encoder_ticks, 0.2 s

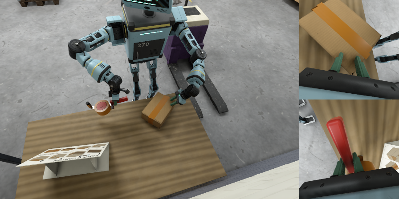R joints 120 59 -124 107 80 -71 -35, 463 -376 164, 10 -17 -98, 99 -8 12, 22. L joints 85 18 -81 56 108 -74 -80, 554 56 120, -20 -54 -82, -94 34 0, 35. Torso joints 486. Base. Camera 1065 -351 1115, -49 21 -84, 30 95 5
3416,2715,636,3262,2963,1242,1648,22,3017,2257,1129,2683,3272,1211,1134,35,486,0,0,2048

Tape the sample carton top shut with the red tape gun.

3369,2690,644,3172,2958,1178,1572,0,3015,2253,1125,2678,3267,1216,1133,36,485,0,0,2048
